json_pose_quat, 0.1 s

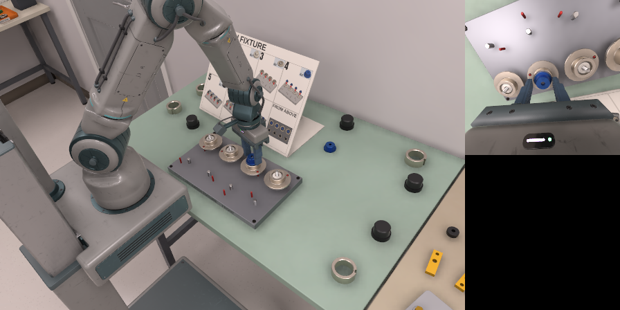R 396 -140 75, -1 0 -100, 19 98 0, 41. Base. Camera -169 -729 850, 47 56 -68, 68 -72 -12
{"arm": {"position": [0.396, -0.140, 0.075], "rotation": [0.003, -0.098, -0.995, 0.002], "gripper": 0.041}, "base": [0.000, 0.000, 0.000]}

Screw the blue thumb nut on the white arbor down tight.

{"arm": {"position": [0.396, -0.139, 0.075], "rotation": [0.003, -0.073, -0.997, 0.002]}}
